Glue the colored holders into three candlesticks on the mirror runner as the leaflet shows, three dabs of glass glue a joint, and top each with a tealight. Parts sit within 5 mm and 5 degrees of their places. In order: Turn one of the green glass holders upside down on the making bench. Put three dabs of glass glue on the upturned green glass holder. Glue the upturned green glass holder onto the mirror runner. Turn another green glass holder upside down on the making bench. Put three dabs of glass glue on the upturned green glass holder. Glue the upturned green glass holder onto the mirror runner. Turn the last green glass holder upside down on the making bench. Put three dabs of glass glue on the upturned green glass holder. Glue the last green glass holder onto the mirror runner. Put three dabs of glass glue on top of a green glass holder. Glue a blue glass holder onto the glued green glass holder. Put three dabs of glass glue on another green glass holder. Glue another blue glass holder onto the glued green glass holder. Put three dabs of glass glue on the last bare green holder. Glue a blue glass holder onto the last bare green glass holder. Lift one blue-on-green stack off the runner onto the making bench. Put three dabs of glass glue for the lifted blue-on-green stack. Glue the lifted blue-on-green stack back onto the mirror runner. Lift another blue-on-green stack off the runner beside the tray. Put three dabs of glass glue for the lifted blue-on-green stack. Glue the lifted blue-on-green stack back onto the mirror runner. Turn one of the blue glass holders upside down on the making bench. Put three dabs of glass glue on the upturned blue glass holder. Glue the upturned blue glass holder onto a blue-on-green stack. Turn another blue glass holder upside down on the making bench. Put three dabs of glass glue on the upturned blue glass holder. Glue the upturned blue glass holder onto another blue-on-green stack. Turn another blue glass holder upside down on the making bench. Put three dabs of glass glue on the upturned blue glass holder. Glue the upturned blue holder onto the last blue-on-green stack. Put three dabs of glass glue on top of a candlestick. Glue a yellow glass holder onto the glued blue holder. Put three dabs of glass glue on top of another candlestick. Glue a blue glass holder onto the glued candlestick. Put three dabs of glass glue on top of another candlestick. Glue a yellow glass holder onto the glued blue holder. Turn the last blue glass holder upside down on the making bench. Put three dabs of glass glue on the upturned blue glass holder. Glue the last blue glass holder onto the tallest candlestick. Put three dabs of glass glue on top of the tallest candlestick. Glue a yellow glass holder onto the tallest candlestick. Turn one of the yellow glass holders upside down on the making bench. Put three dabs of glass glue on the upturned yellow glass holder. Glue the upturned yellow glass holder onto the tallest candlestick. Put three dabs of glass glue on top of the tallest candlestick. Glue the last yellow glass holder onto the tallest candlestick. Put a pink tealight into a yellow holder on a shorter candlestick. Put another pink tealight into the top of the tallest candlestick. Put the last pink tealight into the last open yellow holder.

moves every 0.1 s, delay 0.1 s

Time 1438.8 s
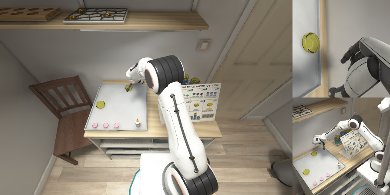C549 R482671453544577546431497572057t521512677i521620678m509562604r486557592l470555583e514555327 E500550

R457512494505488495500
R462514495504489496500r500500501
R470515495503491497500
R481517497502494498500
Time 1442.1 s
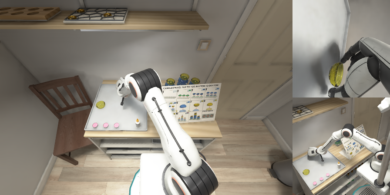C549 R459695450540568561416500554057t521512677i521620678m509562605r486557594l470556585e500573334 E500550

hold
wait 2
Rt500505500i500496500
hold
Ri500496500
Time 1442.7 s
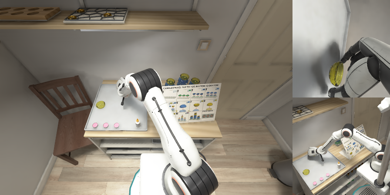C549 R459695450540568561416500554056t521513677i521619678m509562605r486557594l470556585e500573334 E500550

Rt500504500i500496500
Rt500504500i500495500
Rt500504500i500500499
Rt500504500i500501500
Rt500502500i500497500
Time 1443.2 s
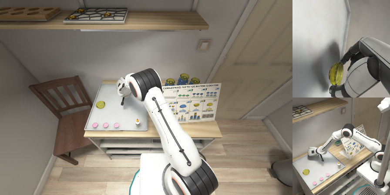C549 R459695450540568561416500554047t521520677i521614678m509562605r486557594l470556585e500573334 E500550

Rt500506499i500491500m500500497r500500497l500500497
Rt500510499i501486499m500499495r500500496l501500496
Rt500512499r500500496
Rt500514499i501486499m500500495r500500496l501501496
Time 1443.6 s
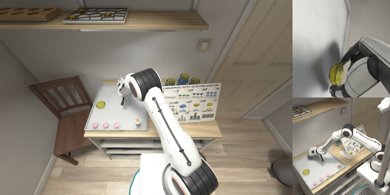C549 R459695450540568561416500554044t521521677i521612678m509561601r486557590l470556581e500573334 E500550

Rm500500495r500500496
Rt501514498r500501496l501501497
Rm500500496r500501496l500501497
R501497499t501513498m500500496r500501496l500501497
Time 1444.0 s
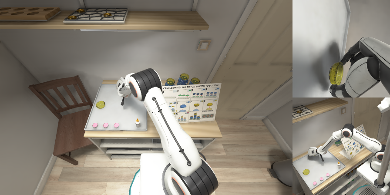C549 R459695450540568561416500554044t521521677i521612678m509561596r486558586l471557577e500573334 E500550

R501495499m500500496r499501496l500501497
R501491499m500501496r499501497l500501497
R501486499
R501481499m500502498r500502498l499501498
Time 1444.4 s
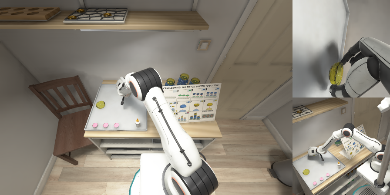C549 R459693450540568561416500554044t522521676i521612678m509562591r486559581l470559573e501572334 E500550

R501480499500501500500
R503481500500503502500
R505483502501505504500
R508484505502508505500
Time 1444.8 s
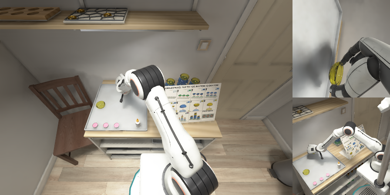C549 R460685450540569560418498557045t522521676i521612678m509563589r486560580l468559572e502567331 E500550

R509486508502512507500
R510489508503514509500
R511491507503514510500
R512491506503514510500
